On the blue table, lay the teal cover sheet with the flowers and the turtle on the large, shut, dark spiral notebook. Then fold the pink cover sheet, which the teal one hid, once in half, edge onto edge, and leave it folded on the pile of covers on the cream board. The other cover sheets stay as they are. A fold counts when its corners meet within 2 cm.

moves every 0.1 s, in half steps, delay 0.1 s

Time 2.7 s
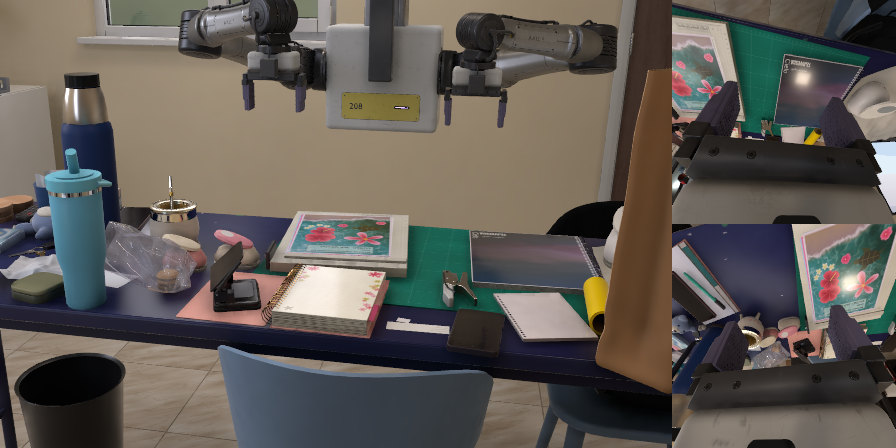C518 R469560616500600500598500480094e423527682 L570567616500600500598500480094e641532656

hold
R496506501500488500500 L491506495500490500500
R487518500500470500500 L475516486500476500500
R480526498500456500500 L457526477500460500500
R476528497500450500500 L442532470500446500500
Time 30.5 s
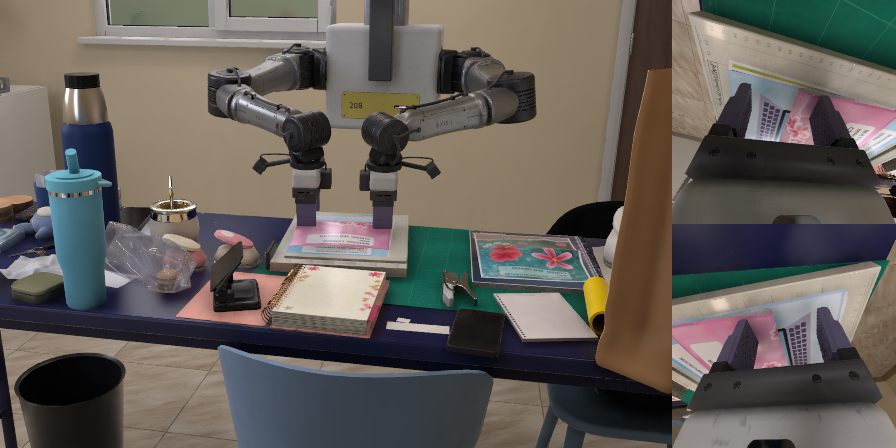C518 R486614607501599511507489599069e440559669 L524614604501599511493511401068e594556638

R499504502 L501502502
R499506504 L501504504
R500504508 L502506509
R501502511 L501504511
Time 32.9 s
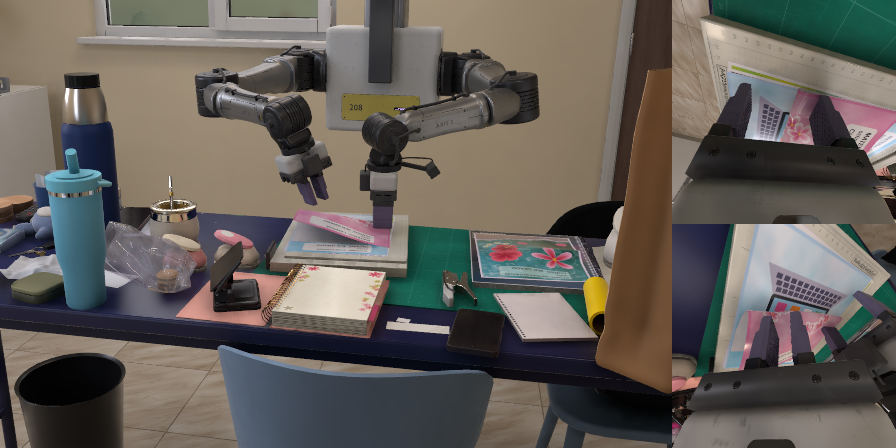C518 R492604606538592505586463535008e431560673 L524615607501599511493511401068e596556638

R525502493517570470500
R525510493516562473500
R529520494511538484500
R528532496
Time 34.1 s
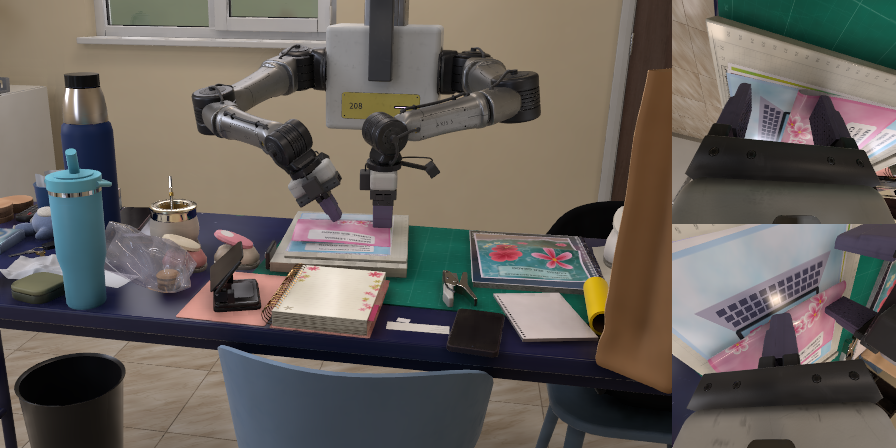C518 R501613605554584495583445492000e430569675 L524615608501599510493510401068e596555638

R500508506 L500500506
hold
hold
hold
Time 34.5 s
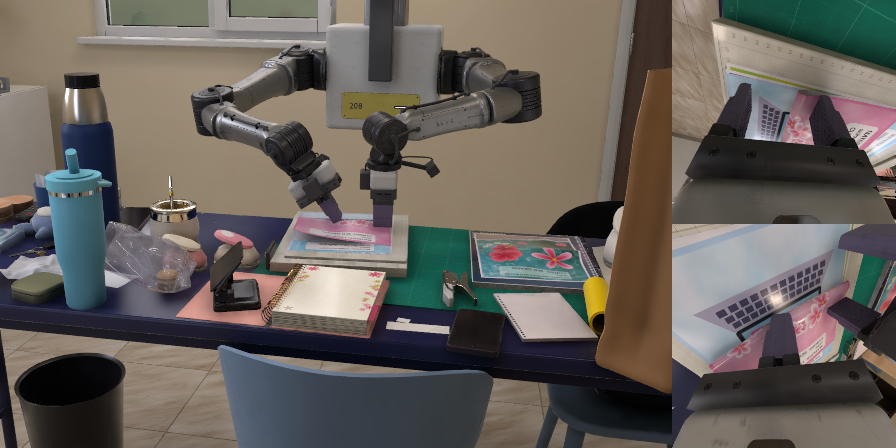C518 R502614606554584495583445492000e430570675 L524615609501599510493511401068e597555639

hold
hold
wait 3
L499482502500500500508
L499464498500500500519
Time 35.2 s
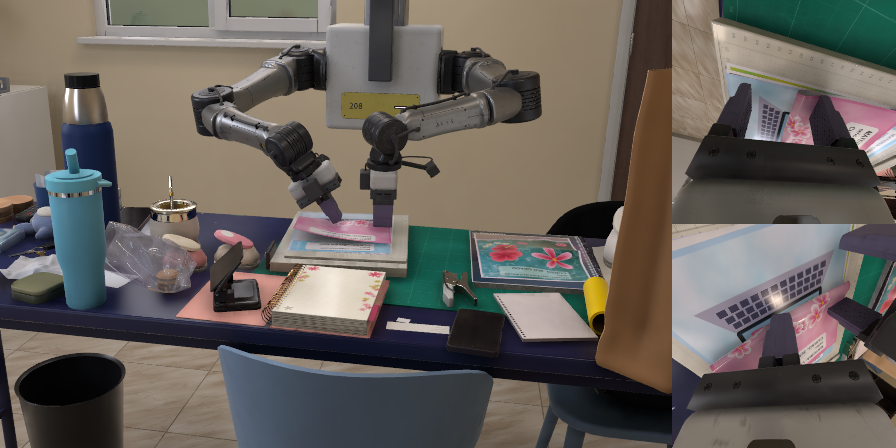C518 R502614606554584495583445492000e430570675 L524614609501599511493511401068e597555639

L499458477496500501500
L496466455489500501525
L494488444485500500500
L494512442485500500500
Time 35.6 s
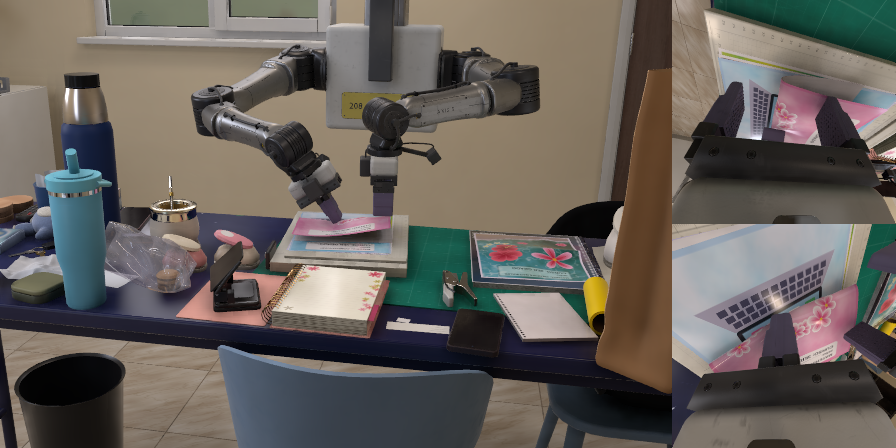C518 R502614606554584495583445492000e430570675 L524607601501600504493504400093e595552638

L494532463491500502500
L498540485e488516499
Re498494501 L501538496
L500528500
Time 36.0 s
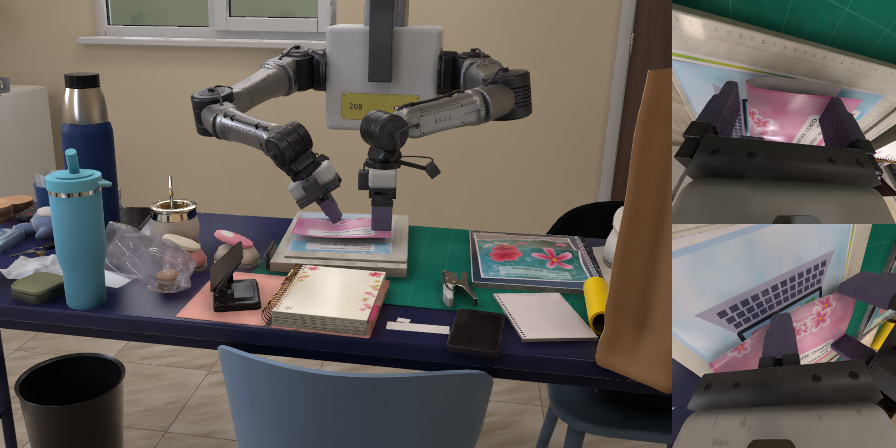C518 R502615606554584495583445492000e430570675 L523613595500600500493500400093e592554638

L499516502
hold
hold
R502500501 L500500500
hold
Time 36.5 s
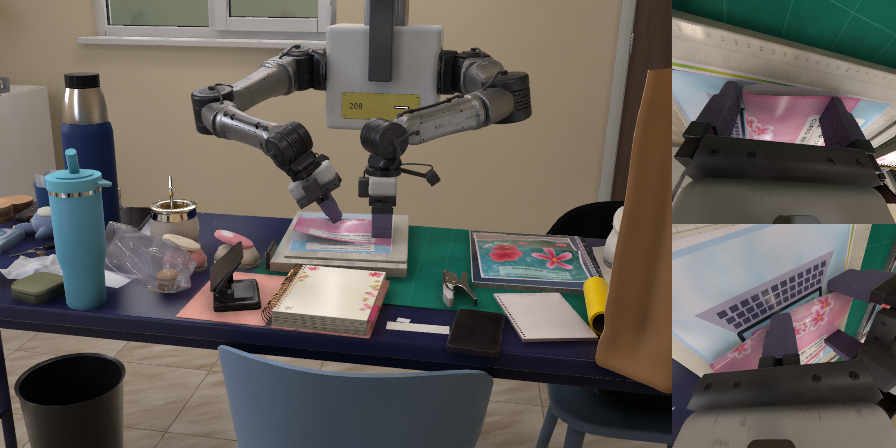C518 R502614606554584495583445492000e430569675 L523616596500600500493500400093e591556638

hold
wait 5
R494482500500498500511
R487464500499494502528
R478458496496480507500
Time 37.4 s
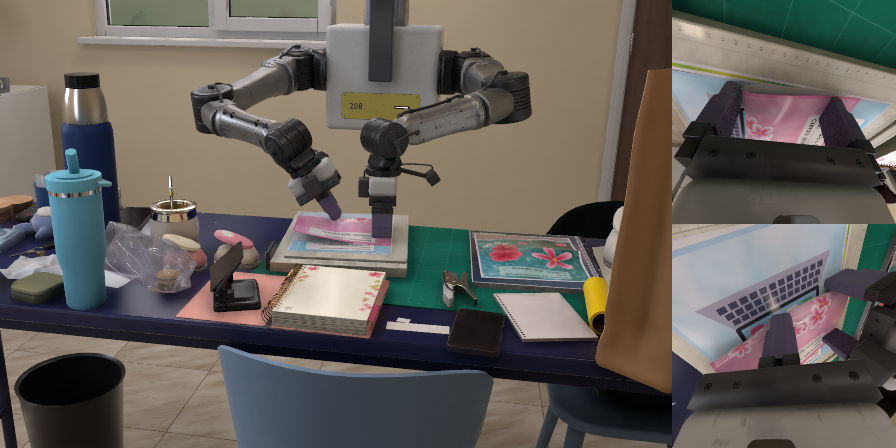C518 R501612606554584495584446493000e429568675 L523616596500600500493500400093e591556638

R471464493491464516540
R469476491486446525537
R469488491482432532540e534464477
R468494489481428536534e536462477
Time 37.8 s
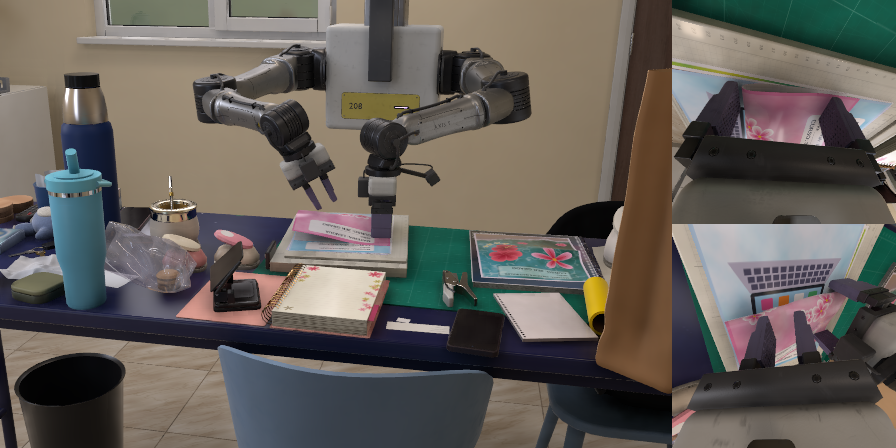C518 R495605605542591504588459525029e431563673 L523616596500600500493500400093e591556638

R465494485481428536540e532466482
R467496486481426536500e527466487
R469496485479426536534
R475500484483424528500
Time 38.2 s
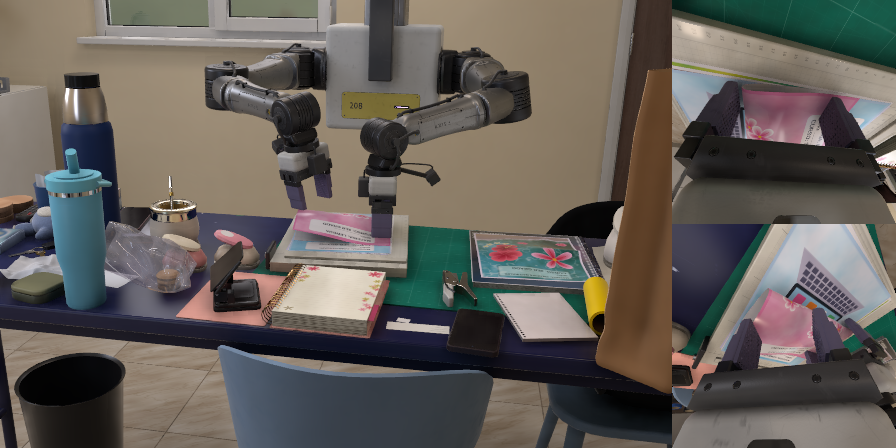C518 R487604602513599505567488573065e438555669 L523616595500600500493500400093e591555638

R484502485489424518524
R495516488493426508500
R503528490497434503500
R504540493499460502500
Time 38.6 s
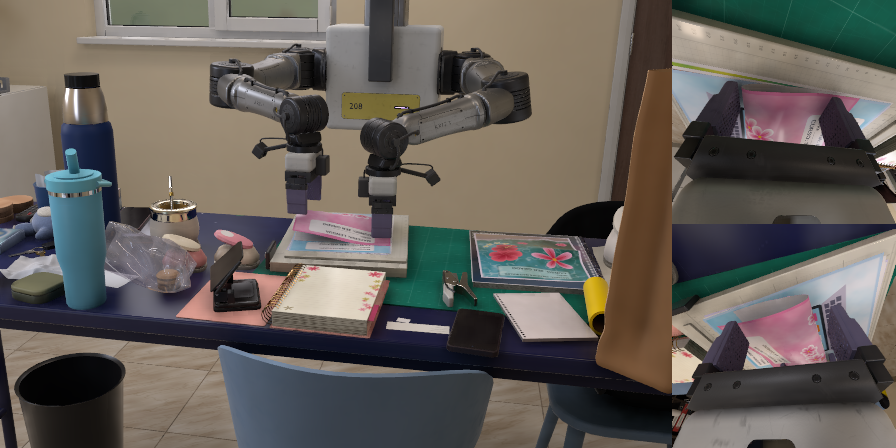C518 R485606599500600500518500598094e441554668 L523616595500600500493500400093e591556638

R503544497500486500500e509520496
R500540500e505514497
R498528499
R500514500
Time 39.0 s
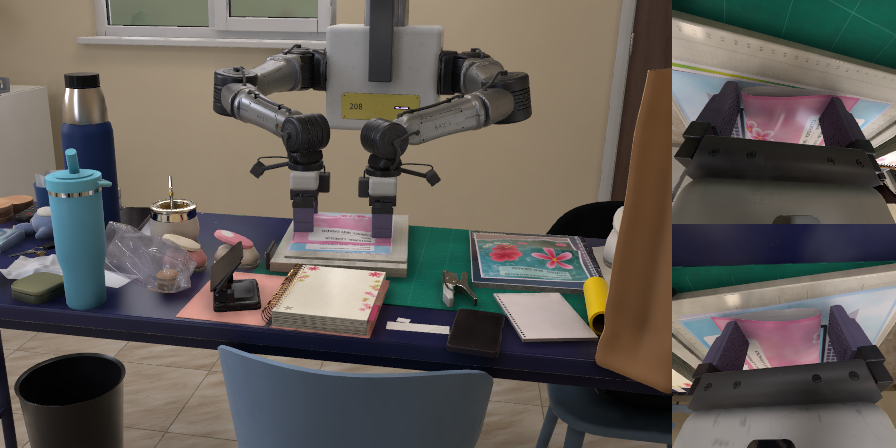C518 R485615598500600500507500600094e443558667 L523616596500600500493500400093e591556638

hold
R500500500
hold
R500502500
R500506500 L500506500
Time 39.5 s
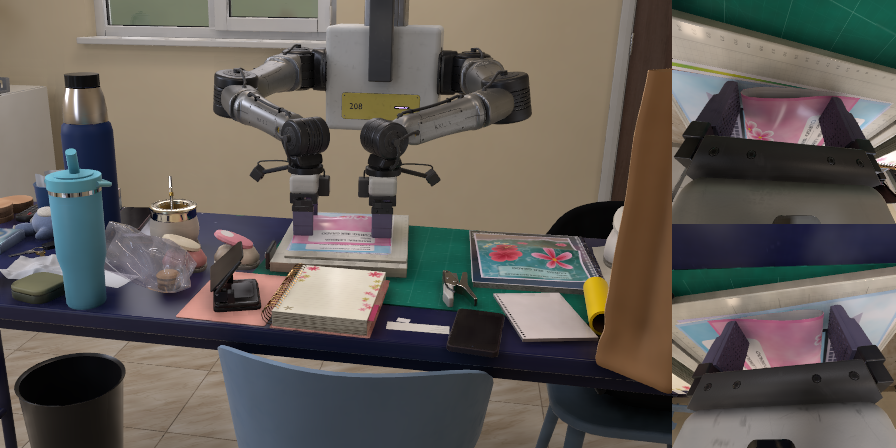C518 R485616598500600500507500600094e443559667 L523616596500600500493500400093e591556638

R500510500498500499500 L500510500498500499500
R500514500 L500514500
R500514500 L500514500
R500512500499500502496 L500514500500500500496
